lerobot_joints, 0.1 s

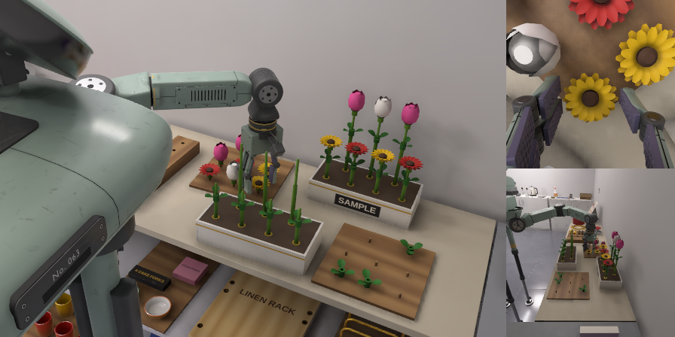R joints -35 102 90 93 79 89 74, 758 -108 47, 0 0 -100, 75 -66 0, 61. Torso joints 601. Base. Camera -278 -447 799, 79 27 -55, 35 -94 4
{"j1.pos": -35.4, "j2.pos": 101.7, "j3.pos": 90.5, "j4.pos": 92.9, "j5.pos": 78.5, "j6.pos": 89.0, "j7.pos": 74.0, "grip.pos": 51, "t1.pos": 601.5, "forward.pos": 0.0, "left.pos": 0.0, "turn_left.pos": 0.0}

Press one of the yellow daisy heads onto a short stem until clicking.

{"j1.pos": -35.4, "j2.pos": 101.7, "j3.pos": 90.5, "j4.pos": 92.9, "j5.pos": 78.5, "j6.pos": 89.0, "j7.pos": 73.9, "grip.pos": 35, "t1.pos": 601.5, "forward.pos": 0.0, "left.pos": 0.0, "turn_left.pos": 0.0}
